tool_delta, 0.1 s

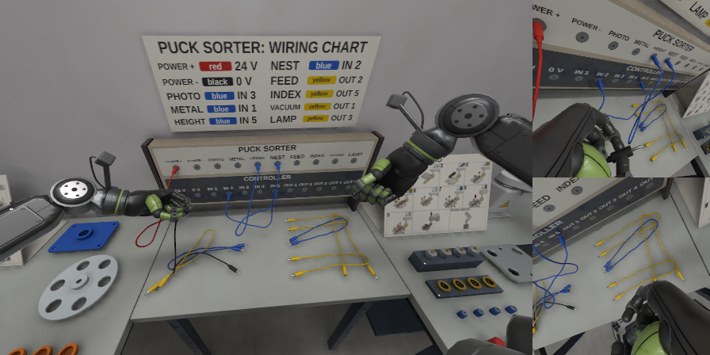R 188 276 313, -82 49 -29, 31 82 48, 14, tips 17 27 106, 17 67 108, 7 43 74, -10 40 66, -21 40 59. L -199 359 330, 86 40 -31, -17 -34 -92, 0, tips 18 -35 106, 19 -56 108, 6 -45 63, -10 -43 56, -22 -41 51. Base. Head -17 36. Camera 605, 0 59 81, 100 0 0

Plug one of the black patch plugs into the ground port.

R500500500500500500501t500499500i500500500m500500499r500500500l500500500 L545515473499513491499t501484490i504516489m500501501r500500500l501501501
